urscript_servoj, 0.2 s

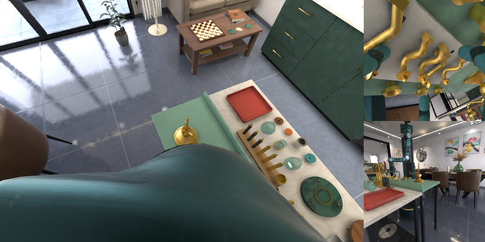R joints 67 2 85 5 -101 67, 132 -293 840, -45 -26 -85, -52 -70 49, 104, tips 0 -60 153, 52 30 153, -52 30 152. Torso joints 825. Base. Camera 91 18 1700, 44 13 -89, 28 -96 0
servoj([1.1700, 0.0321, 1.4897, 0.0888, -1.7551, 1.1665])
rq_move(76)
set_thumb([0.000, -0.060, 0.153])
set_index([0.052, 0.030, 0.153])
set_middle([-0.052, 0.030, 0.152])
set_torso([0.825])
set_base([0.000, 0.000, 0.0000])

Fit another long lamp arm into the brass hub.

servoj([1.1456, 0.0339, 1.4831, 0.0938, -1.7470, 1.1914])
rq_move(72)
set_thumb([0.000, -0.062, 0.152])
set_middle([-0.053, 0.030, 0.152])
set_base([0.000, 0.000, 0.0002])
